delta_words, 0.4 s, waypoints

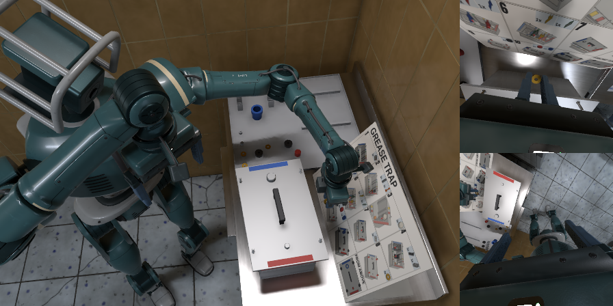R -145 582 349, 0 100 0, -72 0 -69, 110. L 209 987 497, -1 100 1, 6 1 -100, 19. Base. Camera 1144, -6 83 56, 100 7 0

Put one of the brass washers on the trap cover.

R right 0 L left 17 up 31 near 89 ccw 3 close 19 B500500500
